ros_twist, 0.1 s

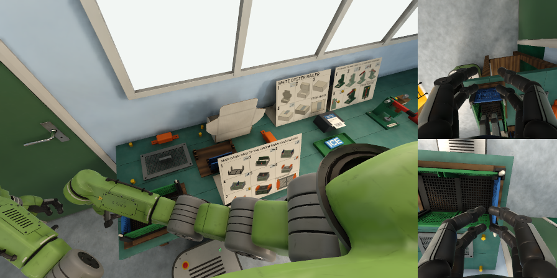R 385 248 961, 0 1 -100, -7 100 1, 5, tips 19 -11 145, 18 10 145, -18 10 145, -18 -10 145. L 405 455 1032, 0 0 -100, 98 -19 0, 34, tips 19 25 147, 18 -25 147, -18 -25 147, -18 25 147. Base. Head -20 53. Camera 102 -21 1674, 56 -21 -80, -34 -94 0

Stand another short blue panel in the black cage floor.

right_twist: {linear: {x: 0.118, y: -0.225, z: 0.019}, angular: {x: 0.04, y: -0.02, z: 0.76}}
right_gripper: {position: 0.011}
right_thumb: {thumb_x: 0.000, thumb_y: 0.000, thumb_z: 0.000}
right_index: {index_x: 0.000, index_y: 0.000, index_z: 0.000}
right_middle: {middle_x: 0.000, middle_y: 0.000, middle_z: 0.000}
right_ring: {ring_x: 0.000, ring_y: 0.000, ring_z: 0.000}
left_twist: {linear: {x: 0.000, y: 0.000, z: 0.000}, angular: {x: 0.00, y: 0.00, z: 0.00}}
left_gripper: {position: 0.034}
left_thumb: {thumb_x: 0.000, thumb_y: 0.000, thumb_z: 0.000}
left_index: {index_x: 0.000, index_y: 0.000, index_z: 0.000}
left_middle: {middle_x: 0.000, middle_y: 0.000, middle_z: 0.000}
left_ring: {ring_x: 0.000, ring_y: 0.000, ring_z: 0.000}
cmd_vel: {linear: {x: 0.000, y: 0.000}, angular: {z: 0.00}}
head: {pan: 0.00, tilt: 0.00}
